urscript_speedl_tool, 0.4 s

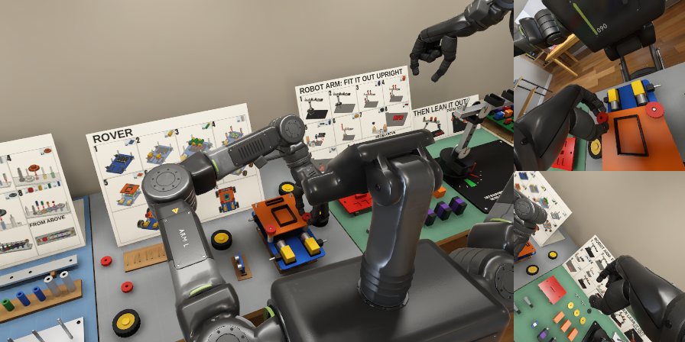R 387 348 767, 0 100 0, -67 0 74, 17, tips 15 24 124, 15 69 126, 7 44 74, -10 40 66, -21 40 59. L 129 655 610, 0 100 0, -67 0 74, 18, tips 15 -29 124, 24 -61 126, 6 -62 125, -10 -43 56, -22 -42 51. Base. Camera 758, 0 64 77, 100 0 0

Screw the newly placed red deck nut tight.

speedl(in_tool([-0.001, -0.001, 0.000, 0.00, 0.00, 0.00]), a=5) # right
rq_move(207) # right
set_thumb([0.000, 0.000, 0.000]) # right
set_index([0.000, 0.000, 0.000]) # right
set_middle([0.000, 0.000, 0.000]) # right
set_ring([0.000, 0.000, 0.000]) # right
set_little([0.000, 0.000, 0.000]) # right
speedl(in_tool([0.002, 0.002, 0.001, 0.00, 0.01, 1.35]), a=5) # left
rq_move(248) # left
set_thumb([0.000, 0.000, 0.000]) # left
set_index([0.000, 0.000, 0.000]) # left
set_middle([0.000, 0.000, 0.000]) # left
set_ring([0.000, 0.000, 0.000]) # left
set_little([0.000, 0.000, 0.000]) # left
set_base([0.000, 0.000, 0.000])
